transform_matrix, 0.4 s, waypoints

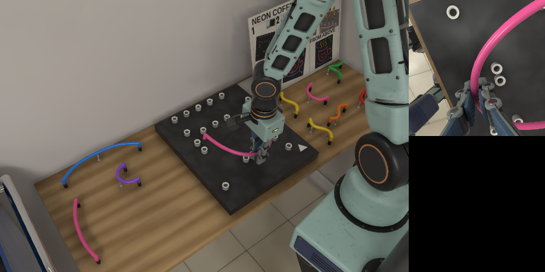R 340 -31 846, -1 -5 -100, 98 -18 0, 7. Base. Camera -51 547 1695, 48 -46 -75, -69 -72 0
matrix: 0.177 0.984 -0.007 0.340 0.983 -0.177 -0.048 -0.031 -0.048 0.001 -0.999 0.846; gripper: 0.007
base: 0.000 0.000 0.000

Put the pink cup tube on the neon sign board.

matrix: 0.250 0.968 -0.031 0.341 0.956 -0.251 -0.152 -0.027 -0.155 0.008 -0.988 0.832; gripper: 0.000
